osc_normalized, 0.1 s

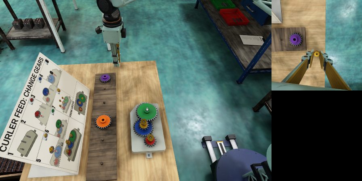R 875 -583 48, 0 0 -100, -15 -99 0, 25. Base. Camera 808 171 719, -3 -62 -78, -100 6 -1

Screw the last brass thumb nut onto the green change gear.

[0.000, 0.000, 0.056, -0.001, -0.001, 0.115, 0.81, 0.000, 0.000, 0.000]
